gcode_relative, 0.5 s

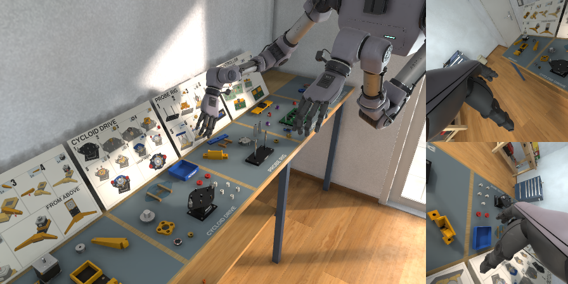R 464 -465 188, 35 -33 -87, 45 88 -16, 96, tips 15 -12 123, 26 105 124, 5 106 125, -16 106 122, -40 102 103. L 509 96 453, 0 0 -100, -100 0 0, 96, tips 15 12 123, 26 -105 124, 5 -106 125, -16 -106 122, -40 -102 103. Base. Camera 1237 589 911, -52 -67 -52, -78 63 -3

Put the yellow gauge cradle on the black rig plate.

T1 G91 G1 X-31.4 Y1.7 Z-0.4 A14.7 B14.4 C-7.0 S96.0
